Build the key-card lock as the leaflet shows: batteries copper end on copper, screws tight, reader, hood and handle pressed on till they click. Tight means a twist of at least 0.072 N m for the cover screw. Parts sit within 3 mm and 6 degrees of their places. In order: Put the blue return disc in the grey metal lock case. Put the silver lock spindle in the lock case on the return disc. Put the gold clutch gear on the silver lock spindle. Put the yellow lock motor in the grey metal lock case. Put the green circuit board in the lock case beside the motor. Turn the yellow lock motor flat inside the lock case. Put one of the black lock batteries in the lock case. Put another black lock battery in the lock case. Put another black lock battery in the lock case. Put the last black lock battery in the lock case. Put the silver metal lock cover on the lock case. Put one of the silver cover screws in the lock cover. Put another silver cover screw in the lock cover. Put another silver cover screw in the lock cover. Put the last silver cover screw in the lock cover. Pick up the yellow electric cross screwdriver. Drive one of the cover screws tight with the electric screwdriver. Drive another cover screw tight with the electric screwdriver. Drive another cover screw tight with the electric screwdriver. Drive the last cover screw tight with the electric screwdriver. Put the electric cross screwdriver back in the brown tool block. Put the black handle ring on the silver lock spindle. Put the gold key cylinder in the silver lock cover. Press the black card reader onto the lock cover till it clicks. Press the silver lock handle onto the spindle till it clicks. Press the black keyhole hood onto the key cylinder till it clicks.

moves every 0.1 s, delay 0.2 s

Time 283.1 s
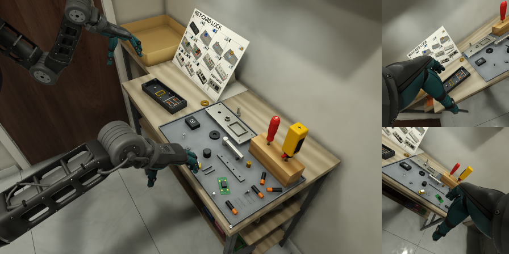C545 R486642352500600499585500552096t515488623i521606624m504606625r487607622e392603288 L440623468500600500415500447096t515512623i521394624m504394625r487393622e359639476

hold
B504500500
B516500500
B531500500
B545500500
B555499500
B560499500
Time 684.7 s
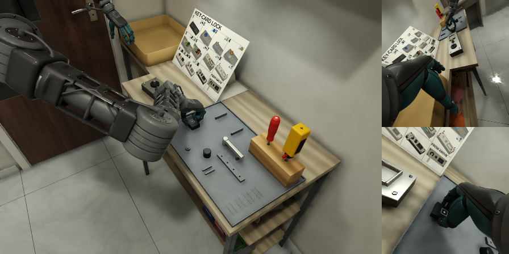C545 R502686449503600501586497551035t515521624i524570626m506571625r490540563e477602352 L410656570500600500416500554096t515512623i521394624m504394625r487393622e311582559

R500495500
R500489500r500500497
R501480500
R500474500i498488497r500501497e503487495
R500478500
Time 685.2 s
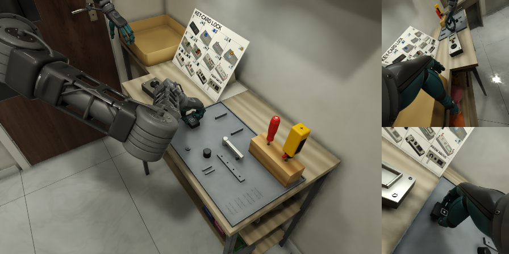C545 R502682449503600501586497551034t515521624i524570626m507570625r490540559e477601351 L410656570500600500416500554096t515512623i521394624m504394625r487393622e311582559

R500486500
R500494500t503524494r500501499
hold
hold
Rr500501499
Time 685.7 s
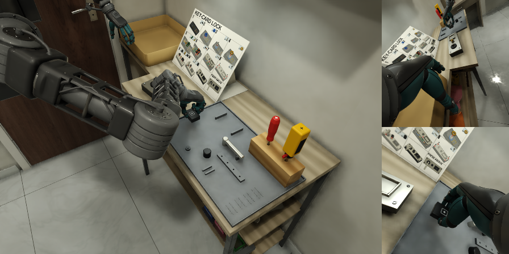C545 R502675449503600501586497551034t515521624i524570626m506570625r490542557e478597349 L410656570500600500416500554096t515512623i521394624m504394625r487393622e311581559

hold
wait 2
R491488513500499500500
R482478527500497499500
R477478537500496499500e509501528
R476487538499495499500e509503533
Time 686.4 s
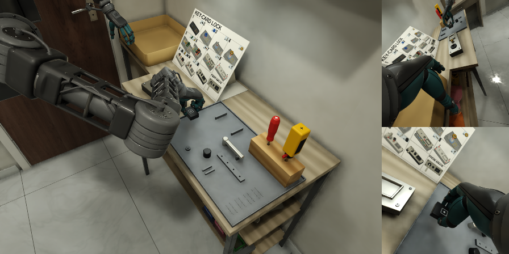C545 R498670454504600501585496552034t515521624i524570626m506570625r490543556e479597353 L410656570500600500416500554096t515512623i521394624m504394625r487393622e311581559

R475494538499495499500e507506537
R474499539499495500500
R474505540499495500500
R476511537500496499500
R480515530500496499500
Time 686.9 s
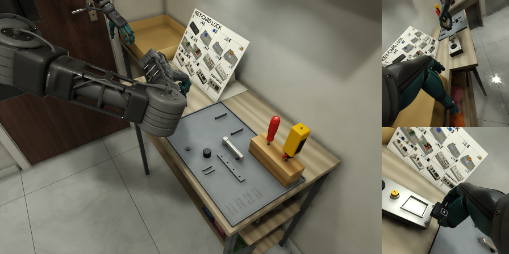C545 R485668475504600500580497560034t516521624i524570626m506570625r490543556e482601372 L410656570500600500416500554096t515512623i521394624m504394625r487393622e311582559

R485516523
R491511515500498500500e497505517
R494506508
R498503503
hold
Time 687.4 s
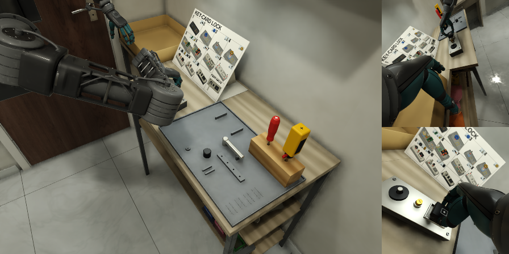C545 R478674486505600500577496563034t516521624i524570626m506570625r490543556e480606384 L410656571500600500416500554096t515512623i521394624m504394625r487393622e311581559

hold
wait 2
Rt501524494
hold
hold
R500500500500500499500
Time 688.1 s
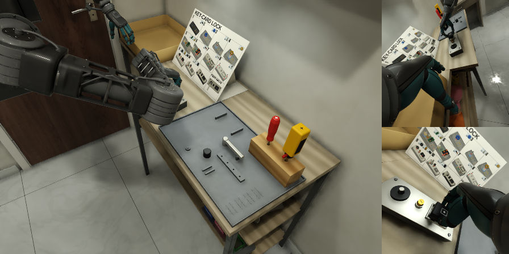C545 R478675486505600500577496563034t515521624i524570626m506570625r490543556e479607384 L410656570500600500416500554096t515512623i521394624m504394625r487393622e311582559

R499501500
R499502500
R500502500499500500500
R500504500
R500506500
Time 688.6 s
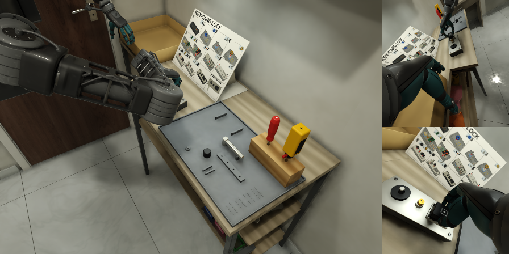C545 R478675486506600500577496563034t515521624i524570626m506570625r490543556e479607384 L410656570500600500416500554096t515512623i521394624m504394625r487393622e311582559

R499506500
hold
hold
hold
R500502499
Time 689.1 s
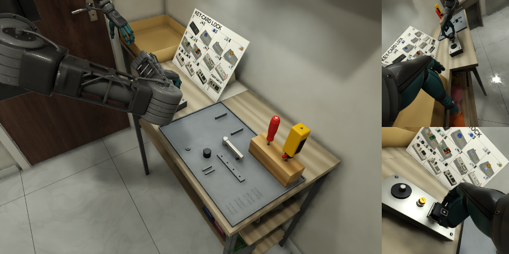C545 R478677486506600499577496563034t515521624i524570626m506570625r490543556e479608385 L410656571500600500416500554096t515512623i521394624m504394625r487393622e311581559

R501504499
R501505499
R501506499
R501508499
R500509498m500490498
R500509498
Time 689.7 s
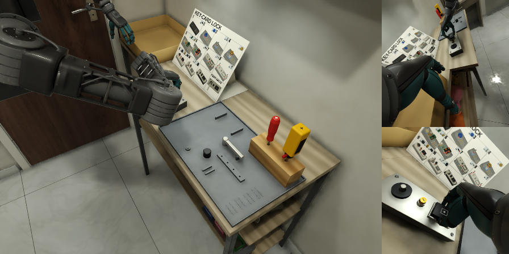C545 R478678486506600499577496563034t515520624i524570626m506570625r490543556e478608385 L410656570500600500416500554096t515512623i521394624m504394625r487393622e311581559

hold
Rm499489496
Rt502522494i499489497m499489496
hold
hold
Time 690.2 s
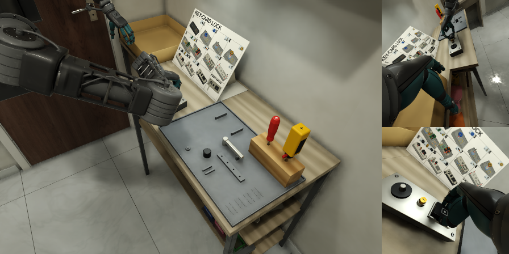C545 R478678486505600499577496563029t515524624i523568625m506568624r490543556e478608385 L411656570500600500416500554096t515512623i521394624m504394625r487393622e311582559

R499507497 L499500500
R499505497
R499504498
R499502498
R500500498
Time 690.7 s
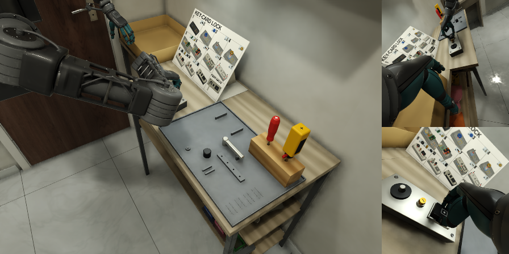C545 R478678486506600500577495563028t514523624i523565624m506567625r490543556e478608384 L410656571500600500416500554096t515512623i521394624m504394625r487393622e311582559

R500499499
Rt502521494i499490497m499488495
R500500500500500500500
R500500500
hold
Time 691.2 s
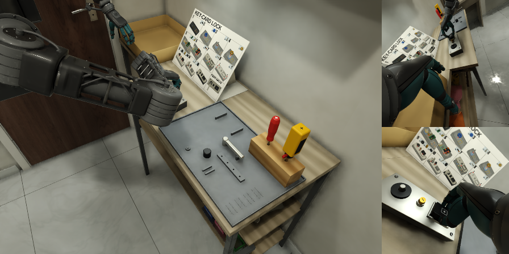C545 R478677486506600499577496563029t514524624i523567625m506569626r490543556e478608384 L410656570500600500416500554096t515512623i521394624m504394625r487393622e311582559

hold
hold
R500499500
hold
hold
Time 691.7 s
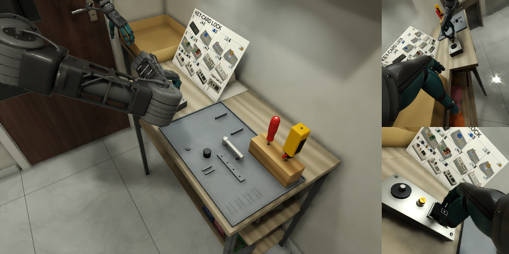C545 R478677486506600499577496563030t514523624i523567625m506569626r490543556e479608384 L410656571500600500416500554096t515512623i521394624m504394625r487393622e311581559

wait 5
R500501500t502516497i499492498m500490496
Rt501505499i500497499m500496499
Rt500499500i500501500m500501500
Rt500497500i500504500m500504500
hold
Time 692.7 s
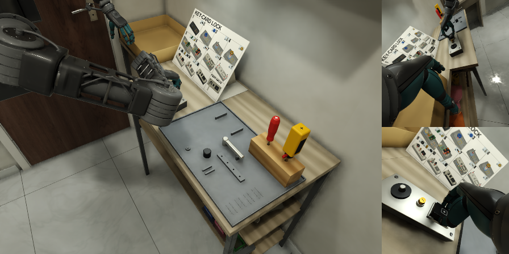C545 R478677486506600499577496563031t514522624i523567625m506569626r490543556e479608384 L410656570500600500416500554096t515512623i521394624m504394625r487393622e311581559

hold
Rt500501500
Rt500501500
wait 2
R500487500e504492500
R500475499t501505500i501498501m500494499r500497510e506487499
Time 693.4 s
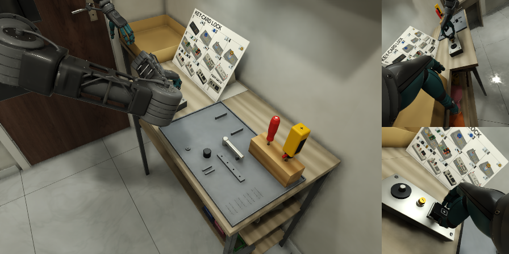C545 R478677486506600499577496563036t514520624i523570625m506573626r490543556e479608384 L410656570500600500416500554096t515512623i521394624m504394625r487393622e311581559

R500479498
R499494497i501496500m500494499
R498501498t500503500i500494500m500495500
Rt500503500m500496500
Rt500503500i500495500m500496500
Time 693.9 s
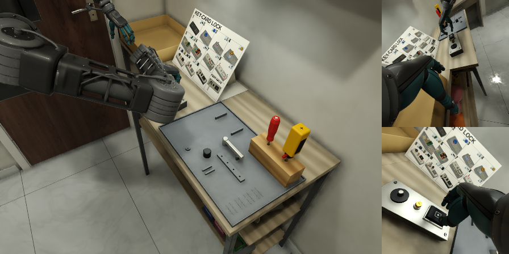C545 R477670485506600499577496563025t515525624i524566625m506566625r490540565e480605383 L410656570500600500416500554096t515512623i521394624m504394625r487393622e311581559

Rt500504500i500494500m500495500
Ri500494500
Rt500504500i500494500m500496500
Rt500504500i500494500m500495500
R500503500t500504500i500494500
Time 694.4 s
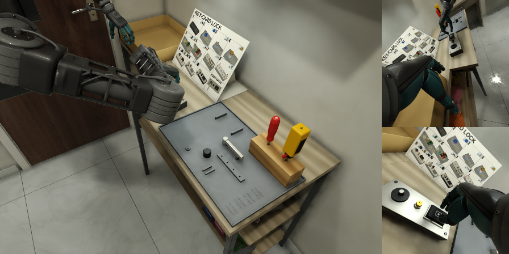C545 R477670485506600499577496563012t515530624i524557626m506559625r490540566e480605383 L410656570500600500416500554096t515512623i521394624m504394625r487393622e311581559

R500508500t500504500i500495499m500495500
R500512500t500504500m500495500
R500513500t500504500i500499500
R500512500t500504500
R500509500t500504500
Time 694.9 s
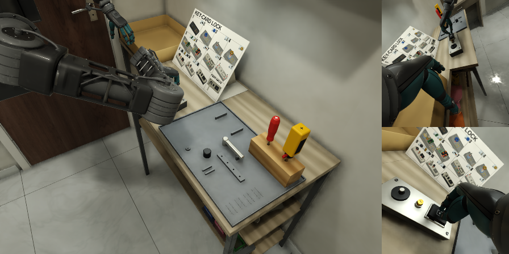C545 R477674485506600499577496563000t515537624i524551625m506551625r490540566e479607383 L410656570500600500416500554096t515512623i521394624m504394625r487393622e311581559

R500506500t500504500
R500509499t500505500
Rt502509497i499496498m500496498
R501510498t503518493i497492496m499492496r500500497
Rt504524489i497490495m499489494
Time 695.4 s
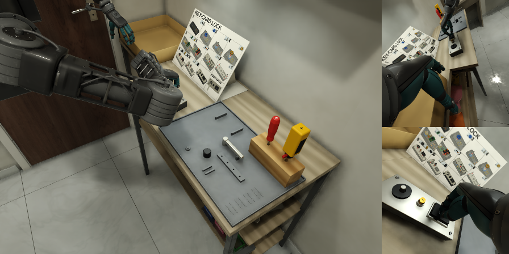C545 R477676486506600500577496563000t513539625i524550626m506551625r490540566e479608384 L410656570500600500416500554096t515512623i521394624m504394625r487393622e311581559

Rt504523490i498492497r500500497
Rr500500497
Rr500500497
Rm498492495r500500497
R503505499i497495497r500501497
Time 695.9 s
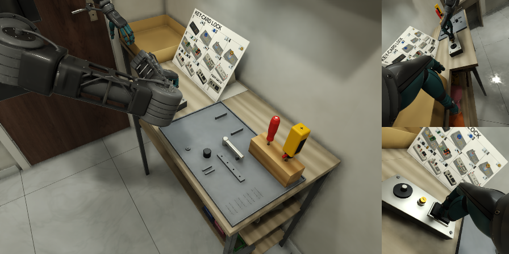C545 R477676485505600499577496563000t513541624i523545624m507548624r490540561e479608384 L410656570500600500416500554096t515512623i521394624m504394625r487393622e311581559

R503498499
R503493499t504517493i499498498m501495497r500500499
R501491500501500500500t503498499i502511502m502509501r500499503e503494498
R500493500501500501500t502478501i502522502m501520501r500499506e503494498
R501495500501499501500t501471501i501526501m500524501r500499506
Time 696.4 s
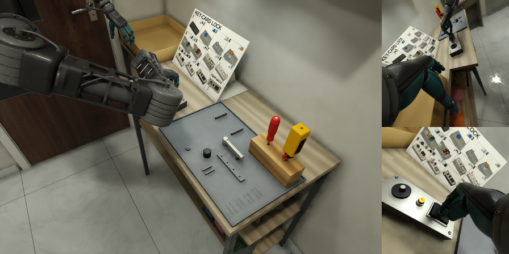C545 R478674485506600499577496563000t514543623i523548624m505550624r490541558e479607383 L410656571500600500416500554096t515512623i521394624m504394625r487393622e311581559

R501495501501499501500i499519500m500522501r500500505
R501495501502499502500t500488500i499512499r500501503
R500496500
R500498499i500503500
R500499500
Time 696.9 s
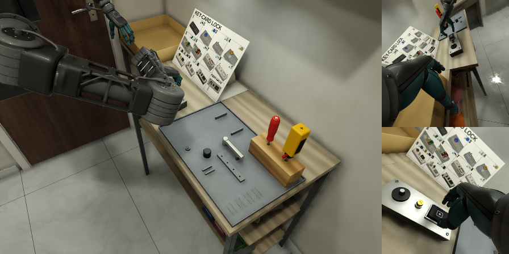C545 R478671485503600502577496564048t515515624i524578625m506579626r490540566e480605381 L410656571500600500416500554096t515512623i521394624m504394625r487393622e311581559

hold
hold
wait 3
R500506500
R500512500
R500515500
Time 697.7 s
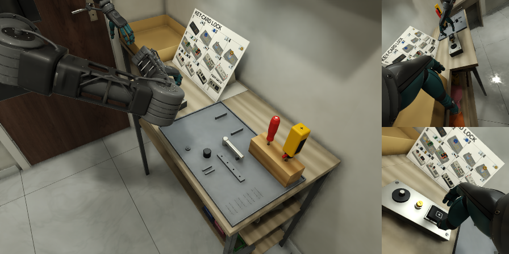C545 R478672485503600502577496564051t515514624i524580625m506579626r490540566e480605381 L410656570500600500416500554096t515512623i521394624m504394625r487393622e311581559

R500514500
R500511500
R500507500
hold
hold
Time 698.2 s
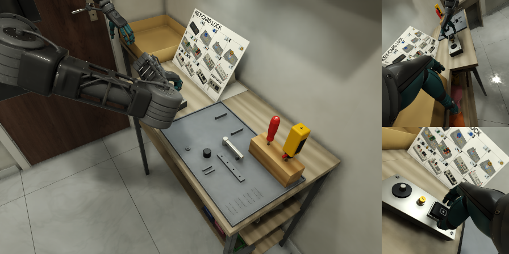C545 R478678485503600502577497564051t515514624i524580625m506579626r490540566e479608382 L410656570500600500416500554096t515512623i521394624m504394625r487393622e311581559

Rt500506500i500495500m500495500
hold
Ri500495500m500495500
Rt500504500i500495500m500495500
Ri500495500m500495500
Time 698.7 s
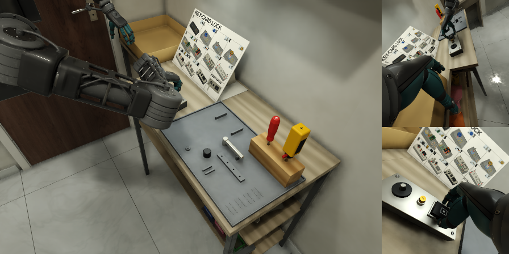C545 R478678485503600502577497564040t515519624i524574626m506574626r490540566e479608382 L410656570500600500416500554096t515512623i521394624m504394625r487393622e311581559

Rt500503501i500494500m500499500
Rt500504500i500497500m500497499
Rt501513497i499494498m500493497r500500497
Rt501521494i499490497m500489496
Rt501522494i499489497r500500497
Rt501522494i499487497m500488496r500500497
Rr500500497
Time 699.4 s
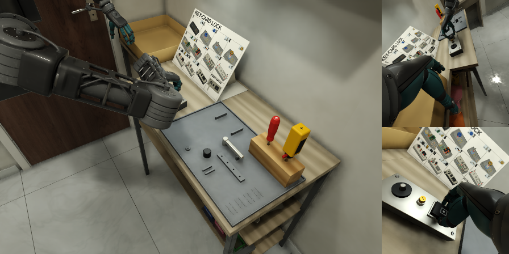C545 R478678485503600502577497564035t515522624i524572625m506572625r490540563e479608382 L410656571500600500416500554096t515512623i521394624m504394625r487393622e311581559

Rr500500497
Rr500500497
hold
Rt502522494r500501498
hold
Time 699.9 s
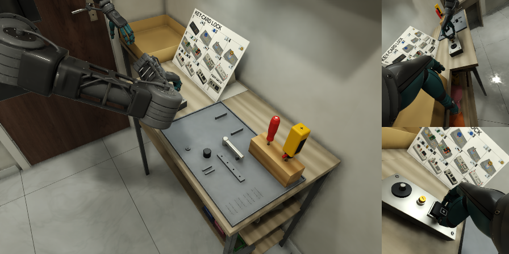C545 R478678485503600502577497564034t516522624i524571625m507572625r490541559e479608382 L410656570500600500416500554096t515512623i521394624m504394625r487393622e311581559

hold
R500499500r500501499
R500498500
hold
hold
Rr499501499
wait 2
R500499500
R500500500t501517496i498491498m499491498
Rt500506499i499497499m500497499
Rt500499500i500501500m500501500
R500500500t500497500i501503500m500503500
Rt500497500i501503500m500503500
Ri500502500
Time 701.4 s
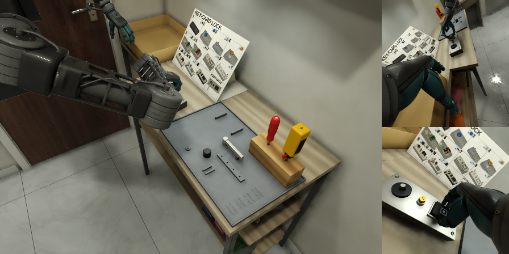C545 R478678485503600502577497564040t516519624i524574625m506574625r489543556e479608382 L410656570500600500416500554096t515512623i521394624m504394625r487393622e311581559

R500497500t500499500r500499502
R500481500r500499505e505490500
R500466500e508483498
R501473500r501499505
R500490499r501499505
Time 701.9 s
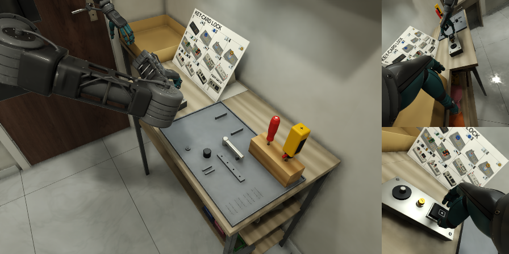C545 R478669486503600502577496564042t515518624i524575625m506575625r489542560e480605381 L410656570500600500416500554096t515512623i521394624m504394625r487393622e311581559

Rr500499504
Rr500499503
hold
Re505488505
Re509476509
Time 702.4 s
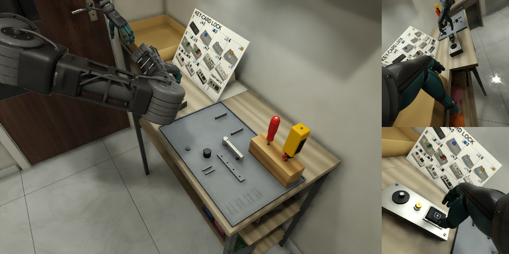C545 R478668485503600502577497564042t515518624i524575625m506575625r490540566e481604381 L410656570500600500416500554096t515512623i521394624m504394625r487393622e311581559

Re510471511
R501500499e508471512
Re507470513
Re505470515
R501500500499500500500e504469515
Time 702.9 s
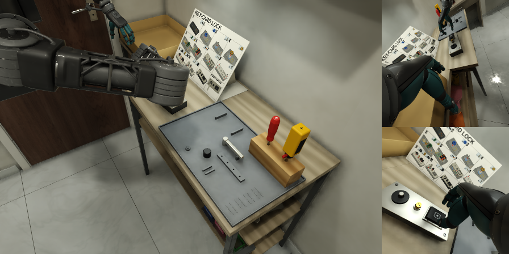C545 R478668485503600502577496564042t515518624i524575625m506575625r490540566e485590387 L410656570500600500416500554096t515512623i521394624m504394625r487393622e311582559

R501500499e502471515
Re501483508
hold
hold
hold
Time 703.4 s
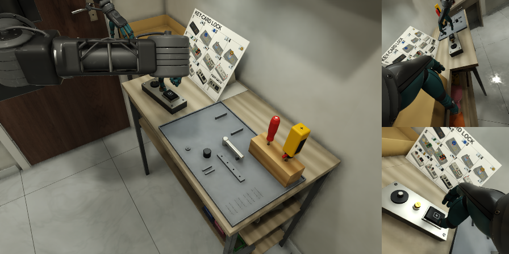C545 R478668485503600502576496564042t515518624i524575625m506575625r490540566e486579392 L410656570500600500416500554096t515512623i521394624m504394625r487393622e311582559

hold
R515496483500502500500t500508500i499495500m500495500
R529492465500503501500t500510500e505489461
R537490455499503501500t499504500i500495500m500495500e504484453
R536492457499503501500t499503500i500495500m500495500e501485454
R535494459500503500500t500502500i500495500m500495500e498489454
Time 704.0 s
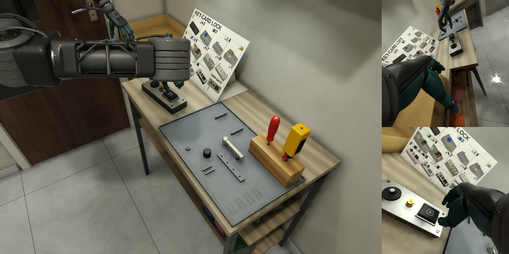C545 R485666476503600502578497562030t516525624i523571625m506571625r490540566e488575379 L410656570500600500416500554096t515512623i521394624m504394625r487393622e311582559

R535497457500503500500t500505499i500498499m500498499e495492457
R536498456499503501500t500502500i500499500m500498500
R536500458499503501500t500506499i500497500m500496499r500500499
R535504459500503501500t501513497i499492499m500492498r500500497e488507461
R536506458500503500500t500499500i500500501m500501500r500500501
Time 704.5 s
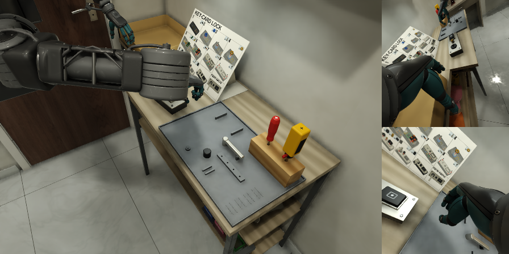C545 R504664453502600500581498558022t515529624i524566625m506566625r490540566e485571357 L410656570501600500416500554096t515512623i521394624m504394625r487393622e311582559

R536508457499503500500i500503500
R536510458499503500500r500500502
R535512459500503500500
R533514460500503501500
R528512465
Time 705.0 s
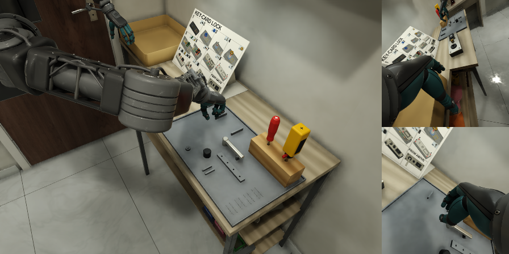C545 R525668429501600500585499553021t515529624i523565625m506566625r490540566e479574341 L410656571500600500416500554096t515512623i521394624m504394625r487393622e311582559

R523509474500502500500
R515506484
R508504491
R503502495
R501501498
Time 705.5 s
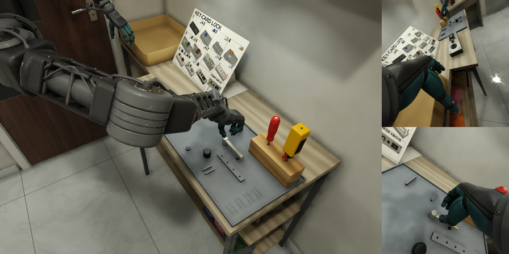C545 R535673416500600500586500551022t515529624i523566625m506566625r490540566e477575337 L410656570500600500416500554096t515512623i521394624m504394625r487393622e311582559

hold
hold
hold
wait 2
R500513501
R500525501
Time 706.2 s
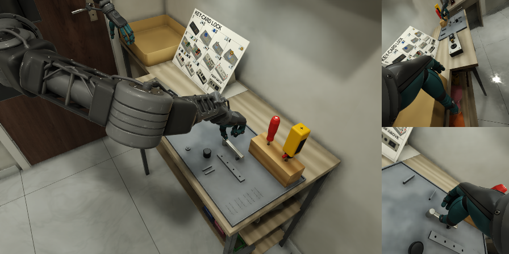C545 R536673416501600500586500551022t515529624i523566625m506566625r490540566e476575337 L410656570500600500416500554096t515512623i521394624m504394625r487393622e311582559

R499527501
R500521501
R501513500
R500506500
hold
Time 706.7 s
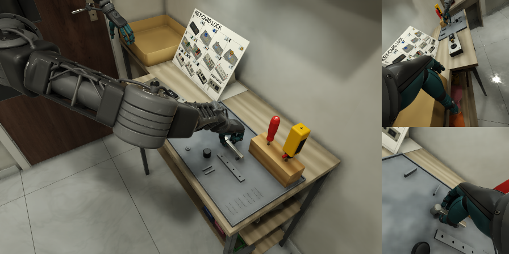C545 R536684416500600499586500551022t515529624i523566625m506566625r490540566e478581342 L410656570500600500416500554096t515512623i521394624m504394625r487393622e311582559

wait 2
Rt500504500i500497500m500496500
hold
Ri500497500m500496500
Rt500503500i500497500m500496500
Ri500497500m500500501
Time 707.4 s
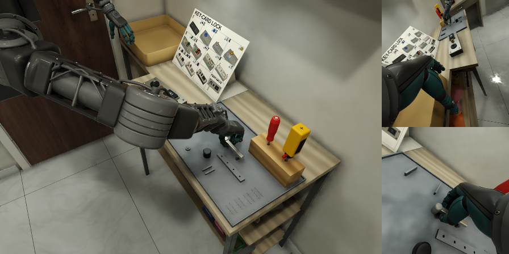C545 R536684416501600500586500551015t515532624i523563625m506562625r490540566e478581342 L410656570500600500416500554096t515512623i521394624m504394625r487393622e311582559

Rt500498500i500496500m500501500
Rt500502500i500500499m500498499
Rt501509498i499497499m500494498r500500498
R500498499t501515495i499494498m499492497r500500497
R500493500t501516495i499493498m499492497r500500497
R500484500i499492498m499491497r500500497
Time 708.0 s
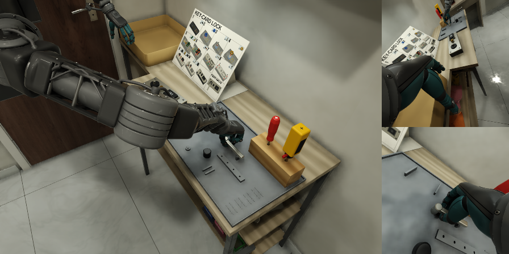C545 R536684416501600500586500551012t515533624i523561625m507561625r490540565e478581341 L410656570500600500416500554096t515512623i521394624m504394625r487393622e311582559

R500476500m500491496r500500497
R500475500t501515495r500500497
R500482500r500500497
R500490500
Rr500501497
